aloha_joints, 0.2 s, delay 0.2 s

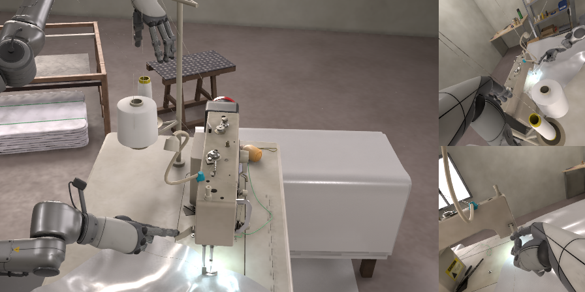R joints 69 16 -59 59 -87 31 -143, 675 251 111, -28 77 -57, 94 35 0, 0, tips 27 85 102, 32 117 132, 6 43 71, -10 41 63. L joints 60 147 -57 113 -45 57 168, 343 503 376, 0 0 -100, -100 0 0, 104, tips 9 10 133, 25 -112 135, 6 -113 135, -11 -113 131. Torso joints 581. Camera 1454 -293 936, -61 59 -53, 67 74 5
[1.046, 2.565, -0.999, 1.975, -0.786, 1.000, 2.924, 1.00, 0.009, 0.010, 0.133, 0.025, -0.112, 0.135, 0.006, -0.113, 0.135, -0.011, -0.113, 0.131, 1.211, 0.271, -1.033, 1.038, -1.522, 0.542, -2.503, 0.00, 0.027, 0.085, 0.102, 0.032, 0.117, 0.132, 0.006, 0.043, 0.071, -0.010, 0.041, 0.063, 0.581]

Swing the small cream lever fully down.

[1.045, 2.564, -0.998, 1.974, -0.786, 1.000, 2.924, 1.00, 0.009, 0.010, 0.133, 0.025, -0.112, 0.135, 0.006, -0.113, 0.135, -0.011, -0.113, 0.131, 1.208, 0.262, -1.034, 1.022, -1.520, 0.541, -2.508, 0.00, 0.027, 0.085, 0.102, 0.028, 0.118, 0.131, 0.006, 0.043, 0.069, -0.010, 0.041, 0.063, 0.581]
